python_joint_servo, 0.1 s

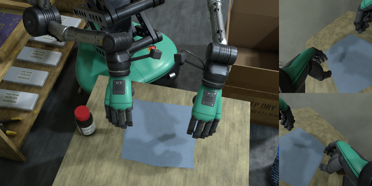R joints 23 25 -16 115 -3 -86 60, 546 -246 594, 4 8 -100, 81 -59 -1, 40, tips 15 19 124, 21 74 125, 4 75 125, -12 75 122, -27 77 109. L joints 68 -5 -43 51 40 -55 -11, 665 -100 584, -7 -7 -100, -71 71 0, 40, tips 15 -19 124, 21 -74 126, 4 -75 125, -12 -75 122, -28 -77 109. Torso joints 86. Camera 945 -433 1312, -51 29 -81, 52 86 -2
right.servo_j([0.404, 0.444, -0.283, 2.014, -0.053, -1.493, 1.042])
right.gripper.move(0.040)
right.move_thumb(0.015, 0.019, 0.124)
right.move_index(0.021, 0.074, 0.125)
right.move_middle(0.004, 0.075, 0.125)
right.move_ring(-0.012, 0.075, 0.122)
right.move_little(-0.027, 0.077, 0.109)
left.servo_j([1.195, -0.080, -0.759, 0.884, 0.700, -0.964, -0.196])
left.gripper.move(0.040)
left.move_thumb(0.015, -0.019, 0.124)
left.move_index(0.021, -0.074, 0.126)
left.move_middle(0.004, -0.075, 0.125)
left.move_ring(-0.012, -0.075, 0.122)
left.move_little(-0.028, -0.077, 0.109)
torso.move(0.086)

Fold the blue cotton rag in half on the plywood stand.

right.servo_j([0.408, 0.391, -0.228, 2.085, -0.087, -1.534, 0.977])
right.move_thumb(0.015, 0.020, 0.124)
right.move_middle(0.004, 0.074, 0.126)
right.move_little(-0.027, 0.078, 0.109)
left.servo_j([1.191, -0.062, -0.721, 1.019, 0.633, -1.041, -0.156])
left.move_index(0.021, -0.073, 0.125)
torso.move(0.062)
